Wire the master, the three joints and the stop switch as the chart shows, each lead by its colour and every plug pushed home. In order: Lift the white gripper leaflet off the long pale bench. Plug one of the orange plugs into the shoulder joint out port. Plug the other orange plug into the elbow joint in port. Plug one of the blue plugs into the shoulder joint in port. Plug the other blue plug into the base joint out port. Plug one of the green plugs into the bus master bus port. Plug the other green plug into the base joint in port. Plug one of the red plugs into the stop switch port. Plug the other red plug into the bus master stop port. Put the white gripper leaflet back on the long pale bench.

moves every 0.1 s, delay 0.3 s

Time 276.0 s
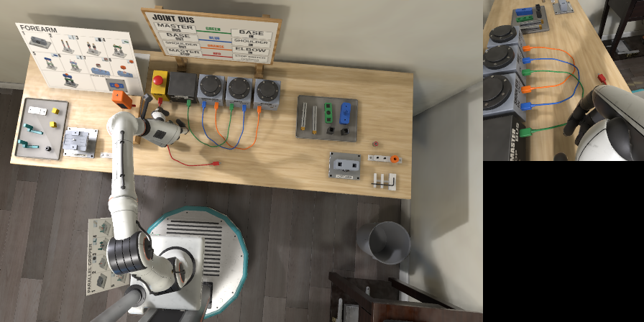C582 R430828340499581559576538448016t524540654i524594656m509562604r486558591l469556582e423734220

R528518457489525492500
R525522461489523492500
R522524465489521492500
R519522470490519493500
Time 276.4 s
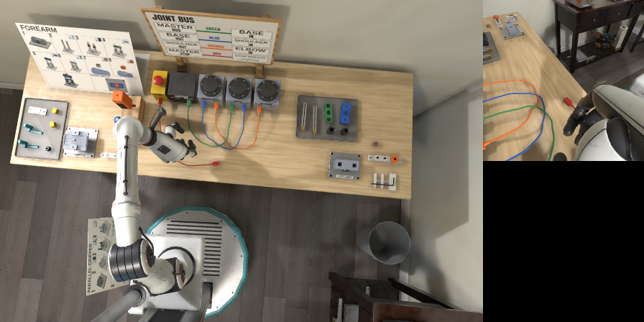C582 R443827322521584549558530424017t524540654i524594656m509562605r486557594l470556584e425733217

R516519475491516493500
R512515481492512494500
R509512486494509496500
R505506492497505498500
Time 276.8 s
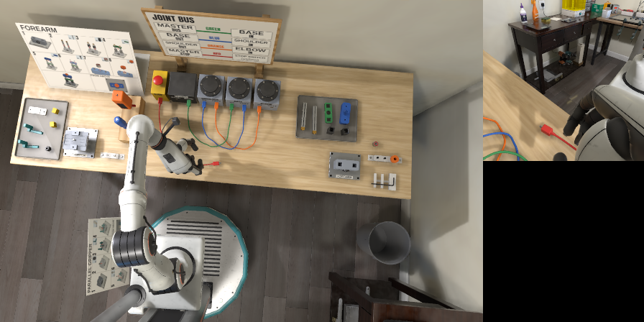C582 R456838303544587523530510405017t524540654i524594656m509562605r486557594l469555585e425736226

R502501496499502499500
hold
hold
R510506502
